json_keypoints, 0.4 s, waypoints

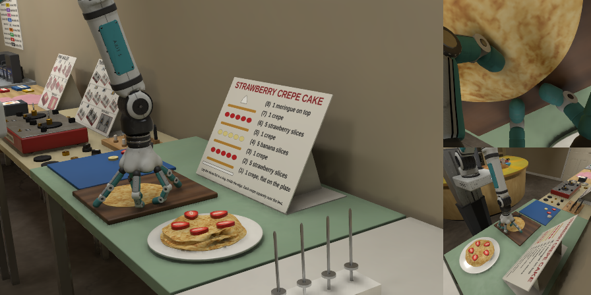R 486 -93 14, 0 0 -100, -20 -98 0, 48, tips 0 -32 132, 112 -36 129, 19 26 133, -19 26 132, -111 -36 131. Base. Camera -314 -1355 544, 62 74 -26, 75 -65 -6
{"arm": {"points": [485.5, -94.0, 133.7, 492.2, -60.0, 13.9, 478.9, -126.9, 13.6], "thumb": [0.0, -32.1, 131.9], "index": [112.5, -36.4, 128.9], "middle": [18.7, 26.0, 132.7], "ring": [-19.0, 25.9, 132.4], "little": [-111.3, -36.0, 130.7]}, "base": [0.0, 0.0, 0.000]}

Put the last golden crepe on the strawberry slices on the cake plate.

{"arm": {"points": [485.2, -93.8, 132.5, 490.4, -66.0, 12.5, 479.6, -121.2, 12.5], "thumb": [0.0, -30.1, 133.0], "index": [112.4, -36.2, 129.2], "middle": [13.8, 19.5, 132.7], "ring": [-14.3, 19.6, 132.5], "little": [-112.5, -36.7, 128.6]}, "base": [-0.4, -0.2, 0.000]}
